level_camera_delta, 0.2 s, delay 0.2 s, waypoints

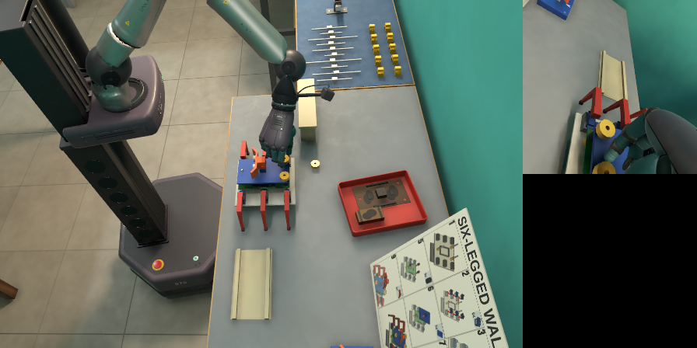R -38 856 654, 0 100 0, -38 0 -93, 17, tips 17 24 124, 15 67 125, 6 44 73, -10 41 65, -21 40 58. Base. Camera 972, -9 81 58, 99 12 0

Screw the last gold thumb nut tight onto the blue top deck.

R503487502501500501503t498499500i500504500m500499502r500499501l500499501 B500501500
